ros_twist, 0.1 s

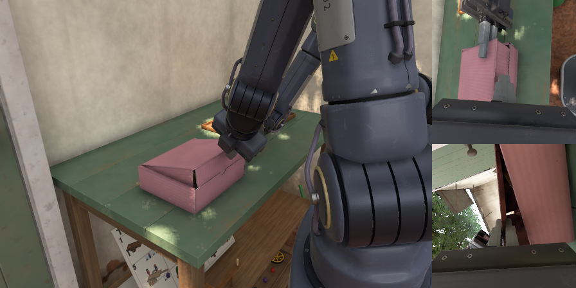R 441 -76 97, 7 100 -4, -23 -2 -97, 6. L 385 -16 109, 45 -44 -77, -86 2 -51, 0. Base. Camera 37 538 427, 53 -74 -41, -82 -58 0

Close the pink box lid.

right_twist: {linear: {x: 0.001, y: -0.004, z: -0.001}, angular: {x: 0.00, y: 0.00, z: 0.00}}
right_gripper: {position: 0.004}
left_twist: {linear: {x: 0.040, y: -0.001, z: 0.083}, angular: {x: 0.27, y: 0.02, z: 0.06}}
left_gripper: {position: 0.001}
cmd_vel: {linear: {x: 0.000, y: 0.000}, angular: {z: 0.00}}
